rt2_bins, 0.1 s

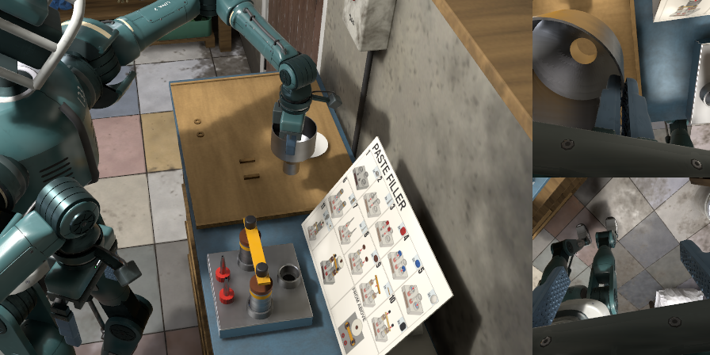R 310 -279 389, 0 0 -100, 0 -100 0, 110. L 446 343 201, -1 0 -100, 14 -99 0, 4. Base. Camera 695 -754 1227, -19 68 -71, 95 30 3

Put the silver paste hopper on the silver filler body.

0 128 128 128 128 128 128 0 134 110 130 128 128 128 255 128 128 128
